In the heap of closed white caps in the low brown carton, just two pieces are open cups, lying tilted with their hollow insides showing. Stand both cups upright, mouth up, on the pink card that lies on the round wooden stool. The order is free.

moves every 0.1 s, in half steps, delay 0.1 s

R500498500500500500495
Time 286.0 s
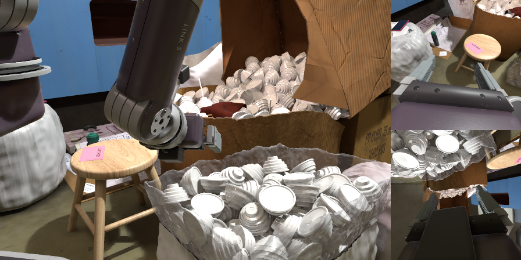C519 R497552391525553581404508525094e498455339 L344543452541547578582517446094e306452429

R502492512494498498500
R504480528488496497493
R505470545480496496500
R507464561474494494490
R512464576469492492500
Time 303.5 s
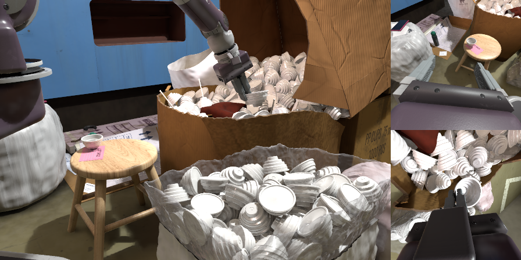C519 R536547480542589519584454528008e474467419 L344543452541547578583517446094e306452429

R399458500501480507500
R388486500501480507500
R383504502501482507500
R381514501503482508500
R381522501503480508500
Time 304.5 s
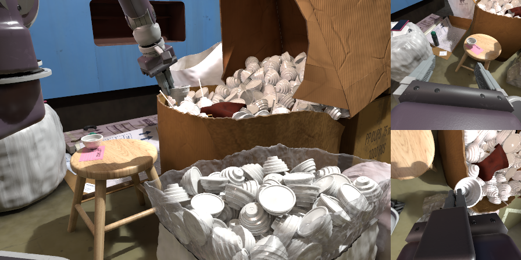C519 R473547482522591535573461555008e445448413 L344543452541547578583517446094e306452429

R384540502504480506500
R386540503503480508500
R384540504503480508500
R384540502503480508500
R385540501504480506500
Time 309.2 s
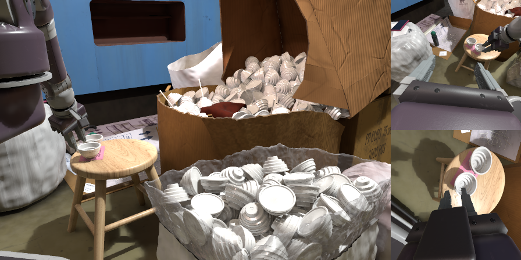C519 R406579478496589545552463577042e419474409 L344543452541547578582517446094e306452428

R507422447498500499512
R506432448
R506442455498500499506
R505452466
R504466476
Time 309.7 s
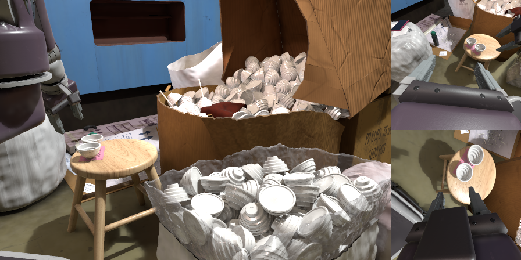C519 R407562466497589545552463577060e421459398 L344543452541547578582517446094e306452429

R502484486
hold
hold
hold
hold
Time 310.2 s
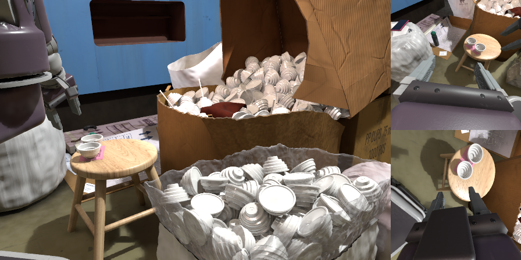C519 R408559464497589545552463577060e422455395 L344543452541547578583517446094e306452429

hold
hold
hold
hold
hold
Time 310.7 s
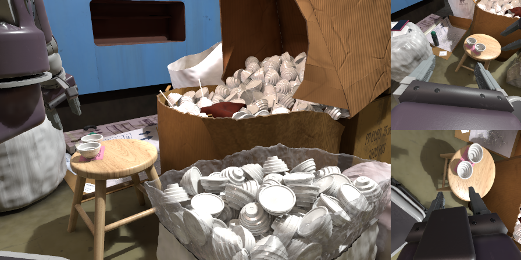C519 R408559464497590544552463577060e422455395 L344543452541547578583517446094e306452429

hold
hold
hold
hold
hold
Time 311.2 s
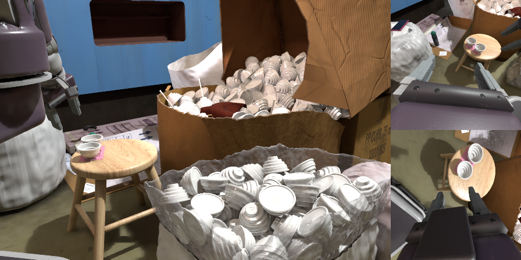C519 R408559464497590544552463577060e421455395 L344543452541547578583517446094e306452429

done
